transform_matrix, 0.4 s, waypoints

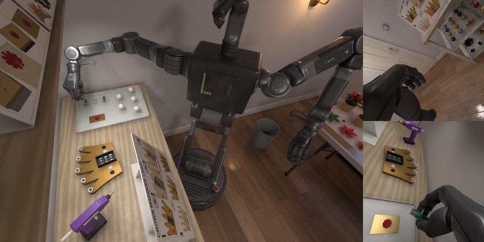R 167 -715 190, 1 0 -100, 97 26 1, 10, tips 15 34 124, 24 58 125, 6 59 125, -10 43 56, -22 42 51. L 113 433 163, 36 27 -89, -77 63 -11, 60, tips 15 -9 124, 21 -84 125, 4 -84 125, -12 -85 122, -27 -84 111. Base. Camera 720 31 896, -63 -18 -75, -33 94 5
right matrix: -0.261 0.965 0.010 0.167 0.965 0.261 0.002 -0.715 0.000 0.010 -1.000 0.190; gripper: 0.010; thumb: 0.015 0.034 0.124; index: 0.024 0.058 0.125; middle: 0.006 0.059 0.125; ring: -0.010 0.043 0.056; little: -0.022 0.042 0.051
left matrix: -0.532 -0.769 0.355 0.113 -0.728 0.630 0.273 0.433 -0.433 -0.113 -0.894 0.163; gripper: 0.060; thumb: 0.015 -0.009 0.124; index: 0.021 -0.084 0.125; middle: 0.004 -0.084 0.125; ring: -0.012 -0.085 0.122; little: -0.027 -0.084 0.111
base: 0.000 0.000 0.000

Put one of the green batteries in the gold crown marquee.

right matrix: -0.739 0.674 0.010 0.230 0.674 0.739 0.007 -0.667 -0.002 0.012 -1.000 0.193; gripper: 0.000; thumb: 0.017 0.045 0.121; index: 0.023 0.052 0.123; middle: 0.006 0.056 0.123; ring: -0.010 0.042 0.056; little: -0.021 0.041 0.051
left matrix: -0.532 -0.769 0.355 0.113 -0.728 0.629 0.272 0.433 -0.433 -0.114 -0.894 0.163; index: 0.021 -0.084 0.126; ring: -0.012 -0.086 0.122; little: -0.028 -0.087 0.109
